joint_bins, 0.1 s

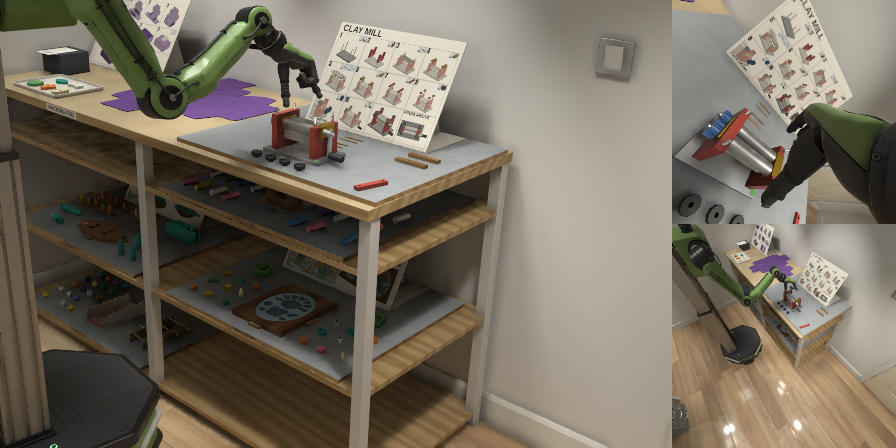R joints 22 12 104 -85 -14, 583 -275 161, 7 -35 -94, 99 12 3, 68, tips 15 -10 124, 15 103 124, 6 43 74, -10 40 66. Torso joints 818. Base. Camera -656 -1830 652, 61 70 -38, 76 -65 3

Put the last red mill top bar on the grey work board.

130 120 127 125 127 182 128 128 128 128 128 128 128 128 128 128 128 128 128 128 128 128
